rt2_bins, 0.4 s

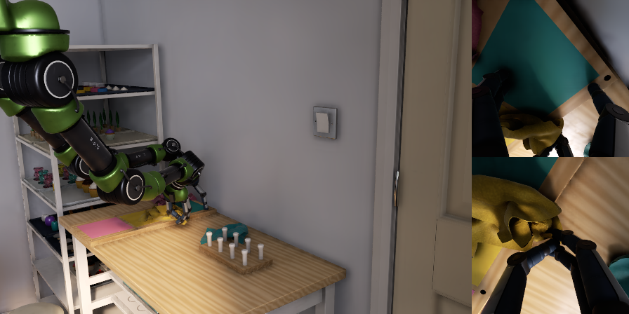R 593 105 807, 20 14 -97, 66 -75 3, 0, tips 0 6 140, 12 9 150, -12 -7 142. L 696 212 811, 1 1 -100, 62 -78 0, 124, tips 0 70 145, 12 -71 145, -12 -72 145. Base. Camera -204 -1303 1383, 59 78 -21, 80 -60 -3

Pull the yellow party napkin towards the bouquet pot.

0 126 126 129 128 128 128 255 128 128 128 128 128 128 128 128 128 128 128 128 128 128 128 35 128 128 128 128 128 128 128 128 128 128 128 128
